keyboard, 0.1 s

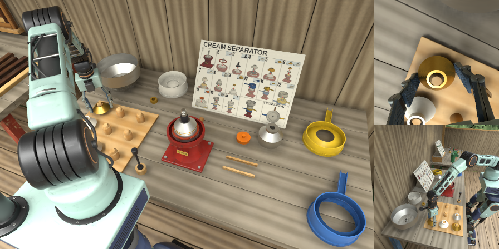R -455 787 869, 0 100 0, 96 0 29, 80. Base. Camera 815, -5 73 68, 100 7 0

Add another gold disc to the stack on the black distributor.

> x9
